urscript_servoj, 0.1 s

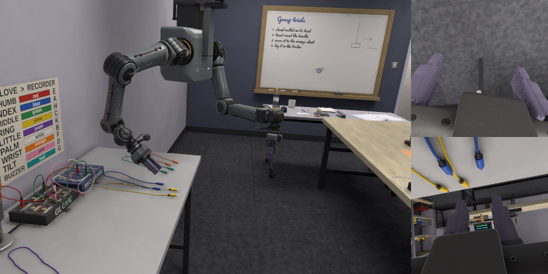R joints 139 97 106 105 68 6 -122, 86 -452 881, 71 21 -67, -28 96 0, 33. L joints 16 -7 -23 80 1 -97 23, 489 49 875, 0 0 -100, 0 -100 0, 94. Torso joints 544. Base. Camera 804 -1567 1436, -38 88 -29, 91 41 5
servoj([2.4192, 1.6999, 1.8569, 1.8243, 1.1883, 0.1111, -2.1330]) # right
rq_move(166) # right
servoj([0.2710, -0.1165, -0.4032, 1.3946, 0.0244, -1.6891, 0.3947]) # left
rq_move(0) # left
set_torso([0.544])
set_base([0.000, 0.000, 0.0000])

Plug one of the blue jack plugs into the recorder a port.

servoj([2.4499, 1.8454, 1.8784, 1.6699, 1.2189, 0.1976, -2.1217]) # right
servoj([0.2724, -0.1167, -0.4043, 1.3925, 0.0247, -1.6879, 0.3955]) # left
